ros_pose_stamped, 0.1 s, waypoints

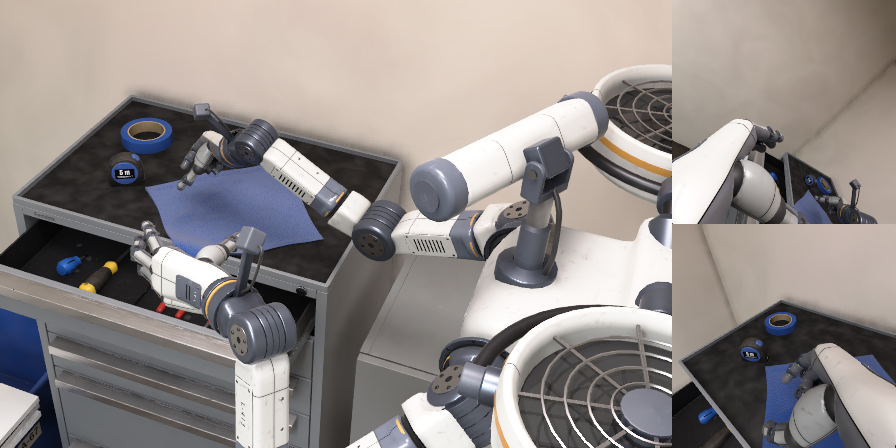R 709 -294 1087, 60 26 -76, 39 -92 -1, 32, tips 15 14 125, 15 79 125, 6 44 74, -10 40 66, -22 39 60. L 452 139 1329, 34 -92 -20, -94 -34 -4, 96, tips 15 12 123, 21 -106 124, 4 -106 125, -13 -107 122, -28 -104 102. Camera -17 954 2060, 25 -76 -60, -93 -35 5
right_pose: {position: {x: 0.7089, y: -0.2942, z: 1.0869}, orientation: {x: -0.919, y: -0.186, z: -0.341, w: 0.072}}
right_gripper: {position: 0.0322}
right_thumb: {thumb_x: 0.0146, thumb_y: 0.0142, thumb_z: 0.1246}
right_index: {index_x: 0.0148, index_y: 0.0790, index_z: 0.1251}
right_middle: {middle_x: 0.0062, middle_y: 0.0437, middle_z: 0.0742}
right_ring: {ring_x: -0.0098, ring_y: 0.0403, ring_z: 0.0661}
right_little: {little_x: -0.0215, little_y: 0.0391, little_z: 0.0597}
left_pose: {position: {x: 0.4516, y: 0.1387, z: 1.3293}, orientation: {x: 0.627, y: -0.455, z: 0.525, w: 0.351}}
left_gripper: {position: 0.0960}
left_thumb: {thumb_x: 0.0150, thumb_y: 0.0120, thumb_z: 0.1231}
left_index: {index_x: 0.0211, index_y: -0.1056, index_z: 0.1242}
left_middle: {middle_x: 0.0040, middle_y: -0.1062, middle_z: 0.1253}
left_ring: {ring_x: -0.0126, ring_y: -0.1069, ring_z: 0.1215}
left_little: {little_x: -0.0282, little_y: -0.1044, little_z: 0.1022}

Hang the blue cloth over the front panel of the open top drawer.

right_pose: {position: {x: 0.7146, y: -0.2921, z: 1.0849}, orientation: {x: -0.918, y: -0.191, z: -0.341, w: 0.072}}
right_gripper: {position: 0.0323}
right_thumb: {thumb_x: 0.0143, thumb_y: 0.0139, thumb_z: 0.1241}
right_index: {index_x: 0.0148, index_y: 0.0792, index_z: 0.1251}
right_middle: {middle_x: 0.0062, middle_y: 0.0437, middle_z: 0.0736}
right_ring: {ring_x: -0.0102, ring_y: 0.0404, ring_z: 0.0660}
right_little: {little_x: -0.0213, little_y: 0.0391, little_z: 0.0588}
left_pose: {position: {x: 0.4509, y: 0.1406, z: 1.3293}, orientation: {x: 0.627, y: -0.456, z: 0.524, w: 0.352}}
